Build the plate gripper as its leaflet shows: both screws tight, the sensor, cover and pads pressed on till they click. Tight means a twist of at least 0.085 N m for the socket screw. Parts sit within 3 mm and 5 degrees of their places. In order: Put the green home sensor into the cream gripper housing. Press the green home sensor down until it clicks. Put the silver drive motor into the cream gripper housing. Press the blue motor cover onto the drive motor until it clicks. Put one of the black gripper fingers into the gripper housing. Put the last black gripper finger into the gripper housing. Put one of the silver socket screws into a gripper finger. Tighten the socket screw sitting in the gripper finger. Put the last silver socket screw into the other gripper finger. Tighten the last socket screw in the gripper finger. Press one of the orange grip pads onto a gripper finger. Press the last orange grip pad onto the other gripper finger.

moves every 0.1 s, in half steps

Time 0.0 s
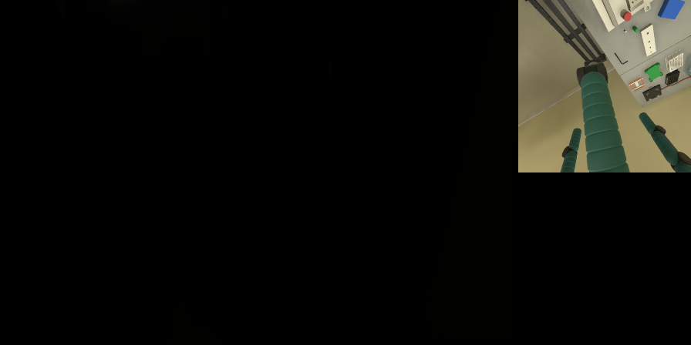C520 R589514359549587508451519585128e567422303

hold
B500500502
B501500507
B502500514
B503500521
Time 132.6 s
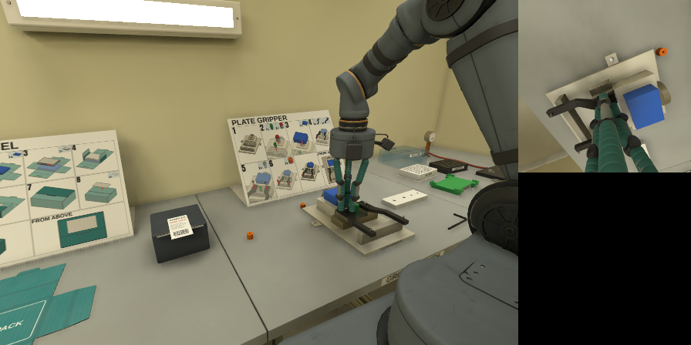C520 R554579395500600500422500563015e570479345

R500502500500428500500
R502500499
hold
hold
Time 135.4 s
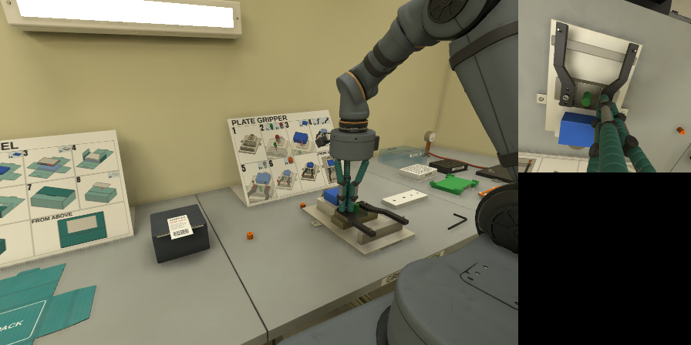C520 R554579395500600501473501404008e571479345

R500498500500620500500
R499498498500620500500
R499498498500614500510e503506496
R499498498500572500507
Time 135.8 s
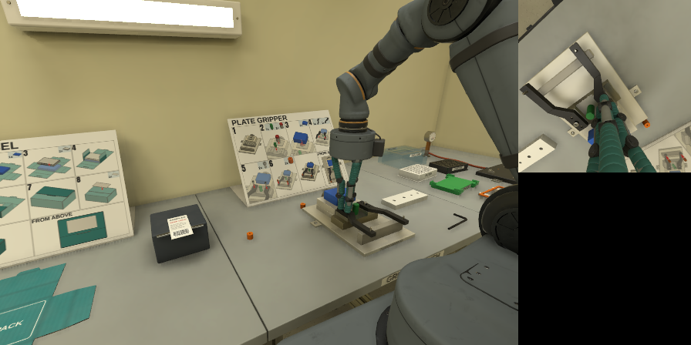C520 R553579395500600500411500455012e571480345

R500498500500526500500
hold
R501502502500492500500
R502498499500450500500
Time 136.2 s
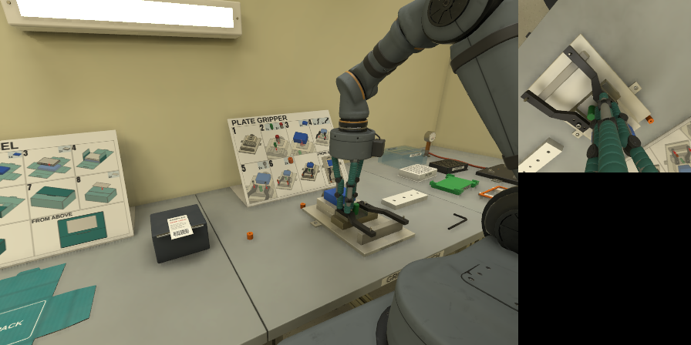C520 R554579395500600500412500453016e571480345

R501496497500404500500
R500496500500382500500
R498498501500378500500
R500500500500380500500
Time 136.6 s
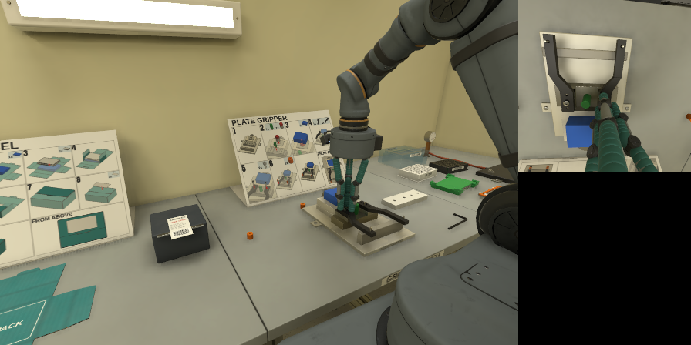C520 R553578395500600501477501403016e571479344

R500500500500380500500
R500500500498380501500
R500500500498378501500
R500500500500378500500
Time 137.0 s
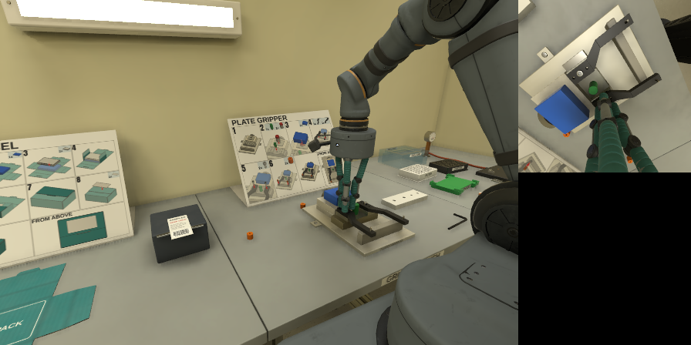C520 R553579395499600500553500415016e571479345

R500500500500378500500e502504499
R500500500500380500500
R502500499500380500500
R500500500500380500500
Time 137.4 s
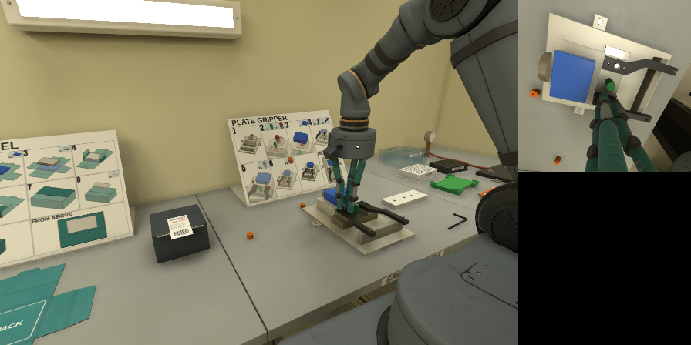C520 R554578395500600500599500489016e571479344

R498500501498378501500
R500500500498378501500
R500500500500380500500
R500500500500380500500
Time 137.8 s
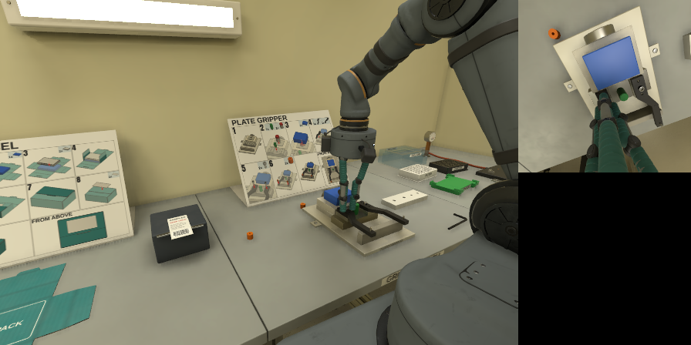C520 R554579395499600500571501571016e571478345

R500500500499378498500e499504498
R500500500499378498500
R500500500500380500500
R500500500498380501500
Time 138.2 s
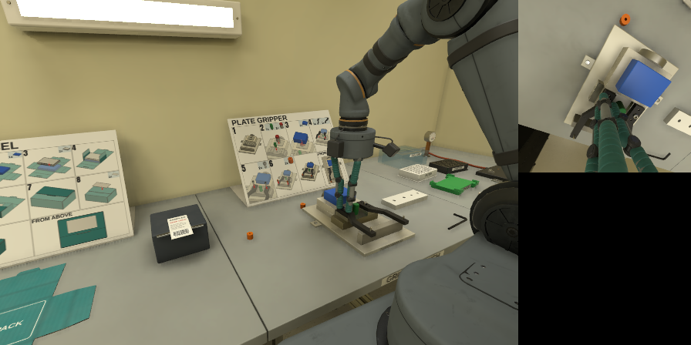C520 R553578395500600500478500598016e570479345

R500500500498380501500
R500502500500378500500
R500504500500386500485
R500502500500428500500
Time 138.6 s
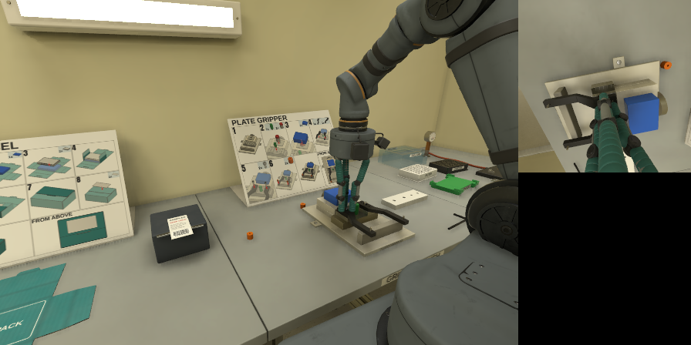C520 R553579395500600500413500549014e570478345

hold
hold
hold
hold
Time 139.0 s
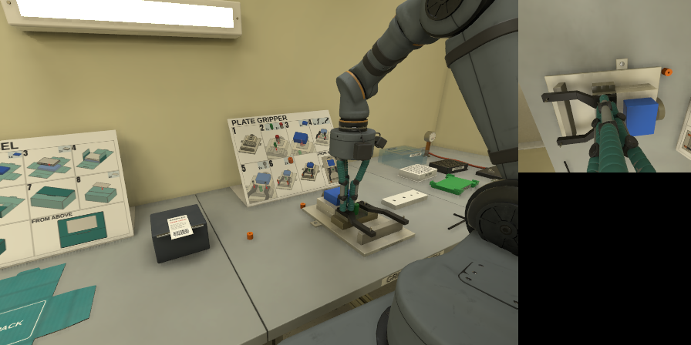C520 R554579395500600500411500545008e570478345

hold
hold
hold
hold
R499500498500550500500
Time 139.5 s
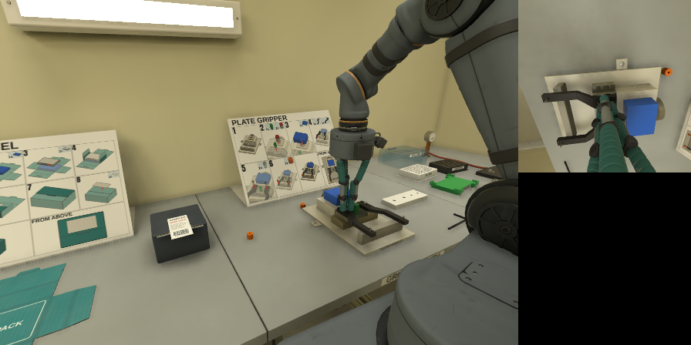C520 R554579395500600500411500545007e570478345

R499500498500600500500e504508498
R499500498500620500500
R499500498500620500500
R499500498500622500500
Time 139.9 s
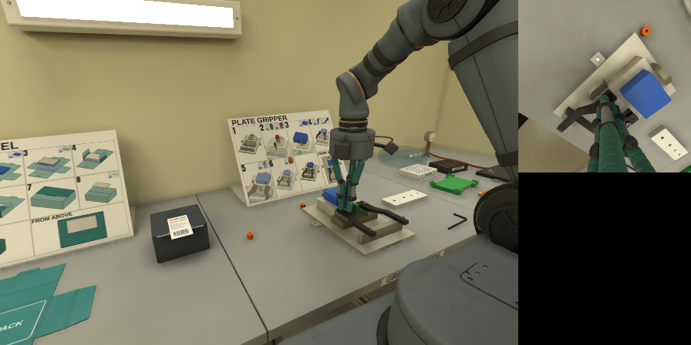C520 R554579395500600500470500595007e570479345

R499500498500622500500
R499500498500620500500
R499500498500620500500
R499500498500620500500
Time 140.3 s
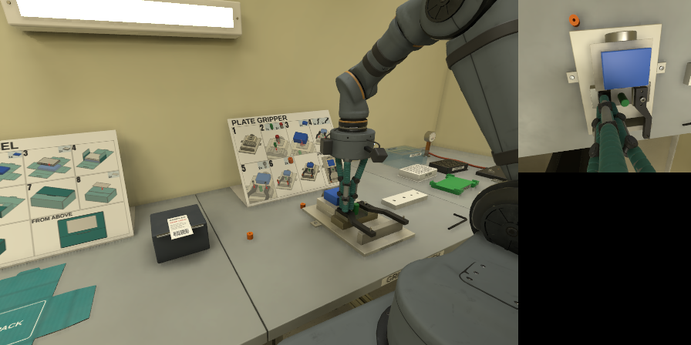C520 R554579395500600500547500588007e570479345

R499500498501622502500
R499500498501622502500e506506495
R499500498500622500500
R499500498500620500500
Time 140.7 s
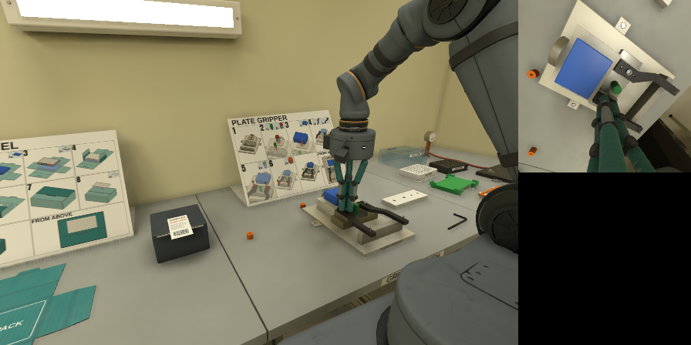C520 R554579395500600500600500507007e571480345

R499500498500620500500
R499500498500622500500
R499500498500622500500
R499500498502622499500
